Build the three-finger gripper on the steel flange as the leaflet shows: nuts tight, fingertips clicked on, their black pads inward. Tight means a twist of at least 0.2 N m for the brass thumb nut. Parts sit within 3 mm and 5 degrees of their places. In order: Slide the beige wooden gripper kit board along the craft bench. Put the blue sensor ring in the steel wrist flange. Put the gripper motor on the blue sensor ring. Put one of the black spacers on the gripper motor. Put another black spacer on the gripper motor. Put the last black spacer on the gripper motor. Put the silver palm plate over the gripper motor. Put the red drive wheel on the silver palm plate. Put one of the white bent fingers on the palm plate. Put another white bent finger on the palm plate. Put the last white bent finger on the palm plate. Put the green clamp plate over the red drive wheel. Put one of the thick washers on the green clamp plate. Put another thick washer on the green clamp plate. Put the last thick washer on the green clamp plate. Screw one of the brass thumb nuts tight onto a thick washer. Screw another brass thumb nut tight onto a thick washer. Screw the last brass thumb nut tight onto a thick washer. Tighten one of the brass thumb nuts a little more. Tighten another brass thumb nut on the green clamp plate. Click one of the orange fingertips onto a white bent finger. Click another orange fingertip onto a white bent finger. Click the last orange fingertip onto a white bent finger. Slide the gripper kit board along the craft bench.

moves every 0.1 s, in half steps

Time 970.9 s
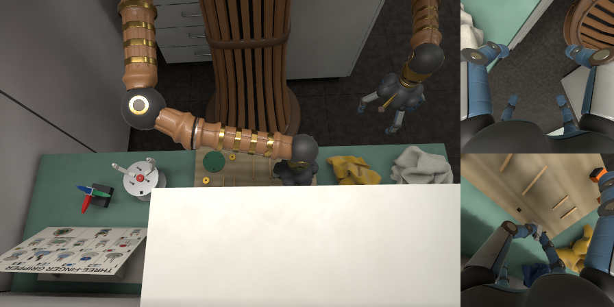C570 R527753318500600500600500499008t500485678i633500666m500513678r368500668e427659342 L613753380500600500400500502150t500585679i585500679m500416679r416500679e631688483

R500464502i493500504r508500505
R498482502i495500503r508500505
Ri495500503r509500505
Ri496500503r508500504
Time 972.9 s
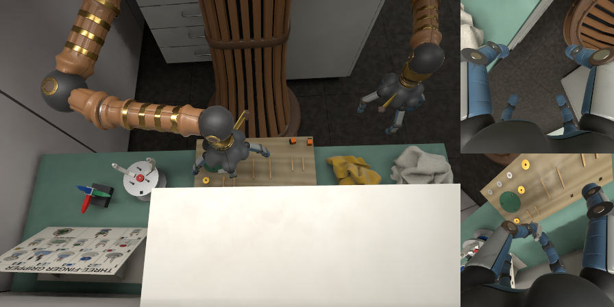C570 R473722323501600499517499401008t500485678i616500677m500513678r385500677e373655356 L613753380500600500400500502150t500585679i585500679m500416679r416500679e631688483

R392500492502550502500e427510553
R392498490502550500500e430510558
R392498490500552500500e434510560
R392500490500552502500e438508561
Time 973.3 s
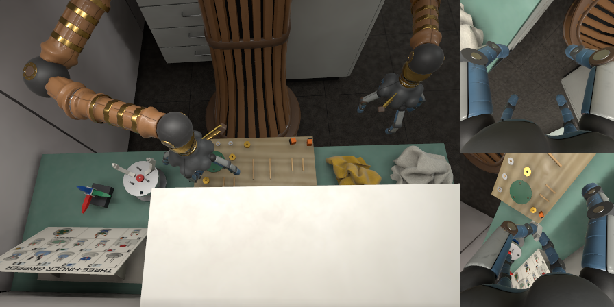C570 R449722321501600500477500403008t500485678i616500677m500513678r385500677e356658370 L613753380500600500400500502150t500585679i585500679m500416679r416500679e631688483

R392500490500552502500e444508561
R390498490500552502500e448508562
R392498490500550500500e454508561
R392500490500550500500e458506559
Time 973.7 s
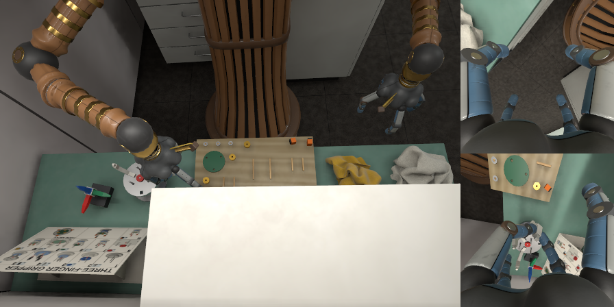C570 R428722319500600499445500417008t500485678i616500677m500513678r385500677e344660385 L613753380500600500400500502150t500585679i585500679m500416679r416500679e631688483

R392500490500548502500e462504558
R393502489500548502500e469504553
R395506483500548500500e476504545
R411516471500552500500e491510525
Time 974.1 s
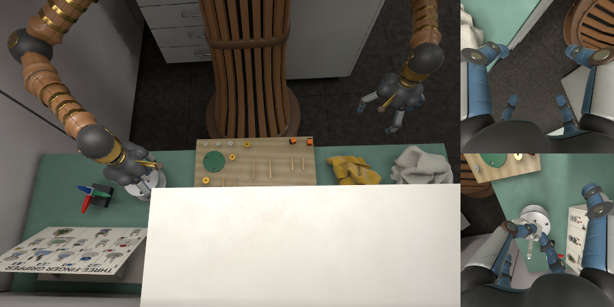C570 R402723315501600500415501447008t500485678i616500677m500513678r385500677e337661397 L613752380500600500400500502150t500585679i585500679m500416679r416500679e631688483

R435528456500560502500e508520501
R464538451500554502500e520526484
R487538458500536502500e523522477
R501528474498520502500e518514482
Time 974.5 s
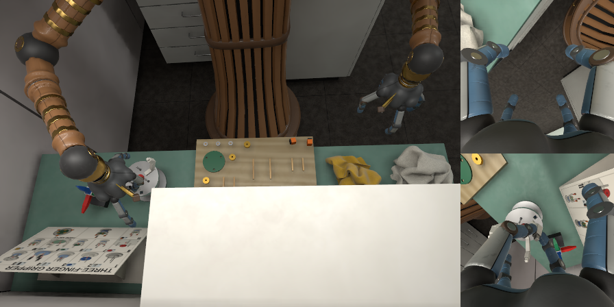C570 R392731306501600501402501483008t500485678i616500677m500513678r385500677e340666396 L613753380500600500400500502150t500585679i585500679m500416679r416500679e631688483

R505512491
hold
hold
hold
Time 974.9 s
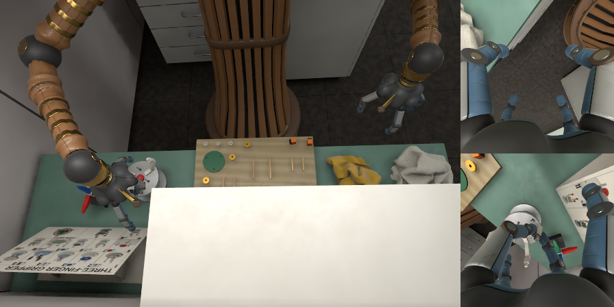C570 R392732304500600500401500486008t500485678i616500677m500513678r385500677e341667395 L613752380500600500400500502150t500585679i585500679m500416679r416500679e631688483

hold
hold
R500498500
R502498500
